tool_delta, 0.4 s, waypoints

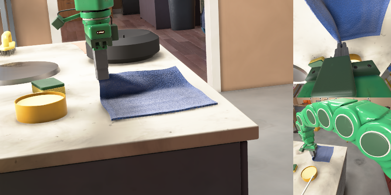R -125 260 1136, 1 100 3, 25 2 -97, 4. Camera 1083, -2 28 96, 100 7 0

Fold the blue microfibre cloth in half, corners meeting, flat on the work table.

R496587500499499501496
